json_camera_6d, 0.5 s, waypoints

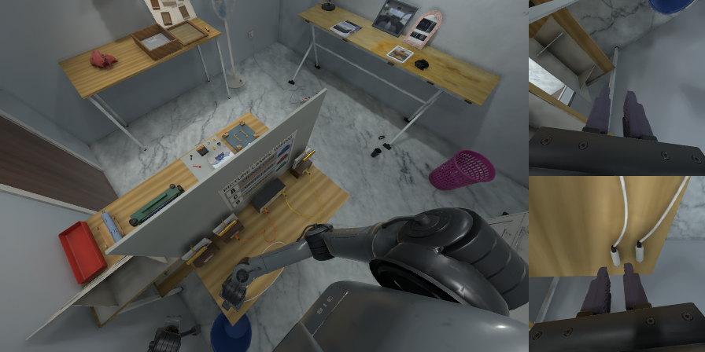R -144 537 760, -19 66 73, 82 51 -25, 22. L -366 598 706, -34 39 85, -4 90 -43, 22. Base. Camera 978, 0 -43 -90
{"right": {"position": [-0.144, 0.537, 0.760], "rotation": [0.533, -0.550, 0.643, 0.823, 0.512, -0.245], "gripper": 0.022}, "left": {"position": [-0.366, 0.598, 0.706], "rotation": [0.940, 0.180, 0.291, -0.039, 0.902, -0.430], "gripper": 0.022}, "base": [0.000, 0.000, 0.000]}

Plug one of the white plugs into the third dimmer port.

{"right": {"position": [-0.148, 0.561, 0.797], "rotation": [0.529, -0.553, 0.644, 0.826, 0.508, -0.243], "gripper": 0.022}, "left": {"position": [-0.366, 0.598, 0.706], "rotation": [0.940, 0.180, 0.291, -0.039, 0.902, -0.430], "gripper": 0.022}, "base": [0.000, 0.000, 0.000]}
